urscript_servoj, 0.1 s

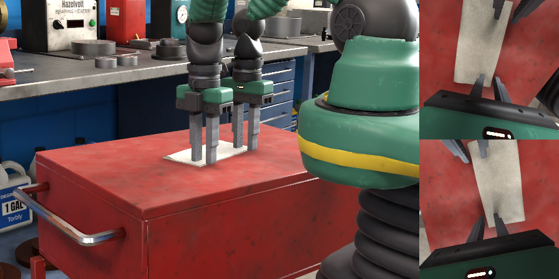R joints 3 49 16 95 -18 40 -74, 521 -125 837, -3 0 -100, 99 10 -3, 26. L joints -7 51 20 90 -21 43 -48, 508 23 837, -3 0 -100, -99 -11 3, 26. Torso joints 640. Base. Camera -322 922 1181, 65 -72 -24, -73 -68 3
servoj([0.0450, 0.8507, 0.2714, 1.6541, -0.3104, 0.7024, -1.2934]) # right
rq_move(194) # right
servoj([-0.1251, 0.8974, 0.3411, 1.5780, -0.3723, 0.7591, -0.8390]) # left
rq_move(195) # left
set_torso([0.640])
set_base([0.000, 0.000, 0.0000])

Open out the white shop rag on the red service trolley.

servoj([0.0440, 0.8620, 0.2702, 1.6469, -0.3114, 0.7007, -1.2941]) # right
servoj([-0.1271, 0.9059, 0.3383, 1.5747, -0.3745, 0.7532, -0.8380]) # left
set_base([0.000, 0.000, 0.0001])
